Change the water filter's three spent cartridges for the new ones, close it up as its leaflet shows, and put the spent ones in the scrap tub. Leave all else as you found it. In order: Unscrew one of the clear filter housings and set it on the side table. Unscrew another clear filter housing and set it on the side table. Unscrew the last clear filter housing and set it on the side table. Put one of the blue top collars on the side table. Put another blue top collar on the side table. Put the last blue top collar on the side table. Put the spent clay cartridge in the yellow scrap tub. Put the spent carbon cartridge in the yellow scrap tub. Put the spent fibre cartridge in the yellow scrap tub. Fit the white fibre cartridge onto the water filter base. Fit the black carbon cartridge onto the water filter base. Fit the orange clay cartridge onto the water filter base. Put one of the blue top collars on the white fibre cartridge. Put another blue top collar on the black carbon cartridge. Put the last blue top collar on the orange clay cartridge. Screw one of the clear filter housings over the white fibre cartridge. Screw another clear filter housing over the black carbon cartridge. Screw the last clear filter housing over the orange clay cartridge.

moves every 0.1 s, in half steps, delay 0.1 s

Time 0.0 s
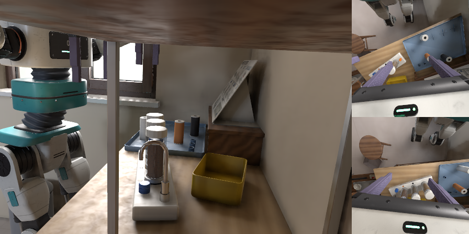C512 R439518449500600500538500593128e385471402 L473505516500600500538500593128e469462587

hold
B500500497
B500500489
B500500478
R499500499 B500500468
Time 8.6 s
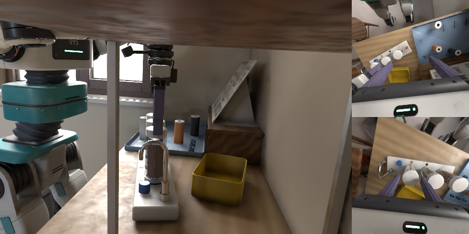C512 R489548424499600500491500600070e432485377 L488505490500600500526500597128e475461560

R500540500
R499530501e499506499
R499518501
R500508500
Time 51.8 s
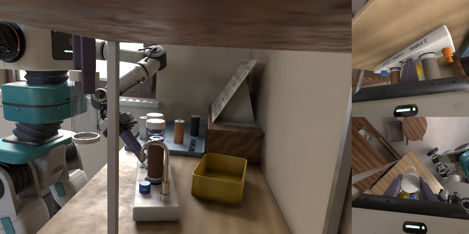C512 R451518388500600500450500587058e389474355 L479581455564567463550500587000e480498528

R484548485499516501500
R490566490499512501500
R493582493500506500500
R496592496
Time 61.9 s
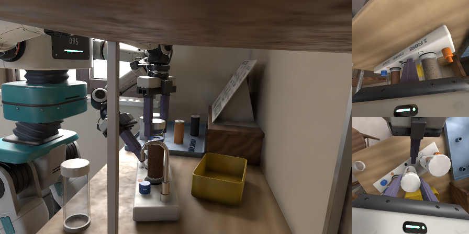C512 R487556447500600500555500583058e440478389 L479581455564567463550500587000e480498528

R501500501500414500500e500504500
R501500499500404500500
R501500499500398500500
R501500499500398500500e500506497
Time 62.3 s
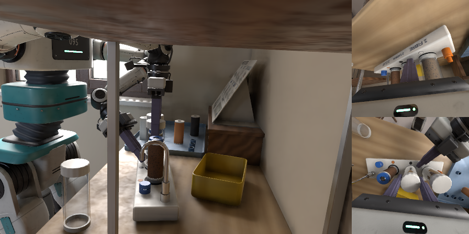C512 R487556446499600500491500600058e440480389 L479581455564567463550500587000e480498528

R501500499500398500500
R501500499500398500500
R501500499500398500500e499506499
R501500499500398500500
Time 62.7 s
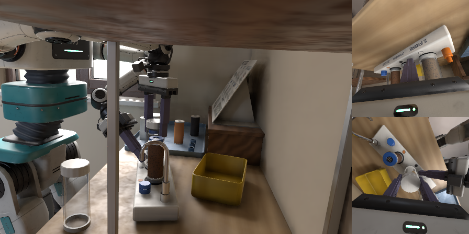C512 R487556446500600500424500565058e440482389 L479581455564567463550500587000e480498528

R501500499500398500500
R501500499500396500500e500504497
R501500499500396500500
R501500499500398500500
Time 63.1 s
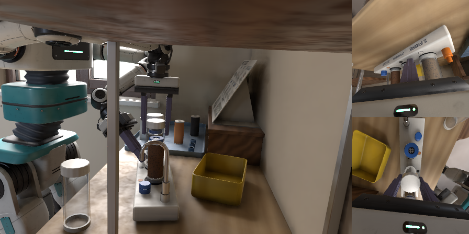C512 R487556446500600499400500502058e440483388 L479581455564567463550500587000e480498528

R501500499500398500500e499504499
R503500500500398500500
R503500500500398500500
R503500500500398500500e500502500
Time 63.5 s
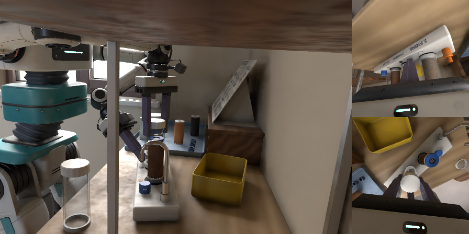C512 R487556447500600500434500425058e440485388 L479581455564567463550500587000e480499528

R503500500500398500500
R503500500500400500500
R503500500500408500500e501502501
R503500500500418500500
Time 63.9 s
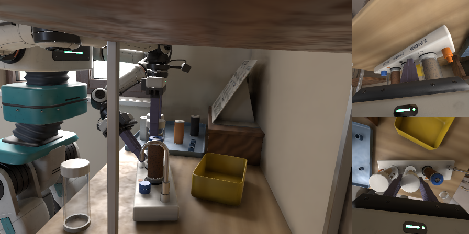C512 R487556447501600500503500400058e440486388 L479581455564567463550500587000e480499528

R503500500500432500500
R503500500500446500500
R503500500500460500500
R503500500500472500500
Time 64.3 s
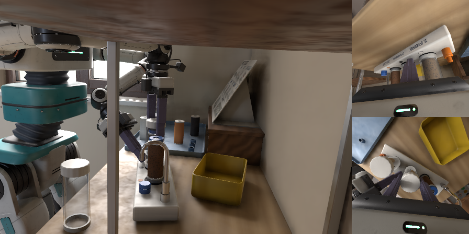C512 R487556447501600500549500413058e440487388 L479581455564567463550500587000e480499528

R503500500500484500500
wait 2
R503500500500500500514
R503500500500500500511
hold
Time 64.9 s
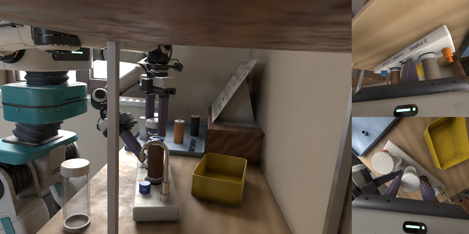C512 R487556447500600500558500418058e440487388 L479581455564567463550500587000e480499528

hold
hold
hold
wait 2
R500502500500514500500
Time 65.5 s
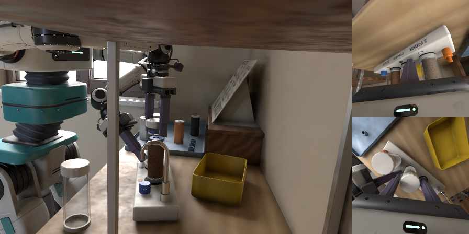C512 R487556447501600500558500418069e440487388 L479581455564567463550500587000e480499528

R500500500500530500500e500492500
R501500501500546500500
R501500501500560500500
R500502500500576500500
